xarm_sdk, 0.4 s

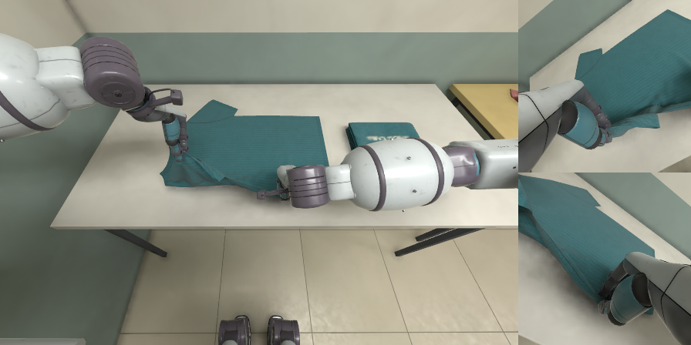R 487 -82 845, -9 0 -100, 100 0 -9, 0, tips 21 52 150, 31 70 154, 6 67 152. L 538 225 1009, -34 0 -94, -94 1 34, 0, tips 21 -47 154, 29 -65 155, 6 -61 155. Base. Head 0 56. Camera 183 0 1439, 56 0 -83, 0 -100 0
right.set_servo_cartesian([487.3, -82.3, 844.7, -175.0, 0.2, 89.9])
right.set_gripper_position(0)
right.move_thumb(21.4, 52.1, 150.3)
right.move_index(30.7, 69.8, 154.2)
right.move_middle(6.1, 67.2, 152.4)
left.set_servo_cartesian([537.7, 225.1, 1009.0, 160.2, -0.1, -90.3])
left.set_gripper_position(0)
left.move_thumb(20.9, -46.9, 154.3)
left.move_index(29.3, -64.6, 155.5)
left.move_middle(5.8, -61.3, 155.3)
base.move(0.0, 0.0, 0.0)
head.move(0.1, 56.2)

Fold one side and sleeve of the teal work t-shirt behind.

right.set_servo_cartesian([481.8, -83.4, 838.7, -175.1, 0.1, 89.8])
right.move_thumb(23.4, 60.0, 148.3)
right.move_index(29.9, 59.6, 151.3)
right.move_middle(6.1, 66.3, 152.5)
left.set_servo_cartesian([537.7, 225.0, 1009.1, 160.2, -0.1, -90.3])
left.move_thumb(24.3, -77.5, 142.4)
left.move_index(28.6, -43.6, 146.6)
left.move_middle(6.6, -52.5, 150.6)
base.move(0.2, 0.0, 0.0)
head.move(0.2, 56.1)
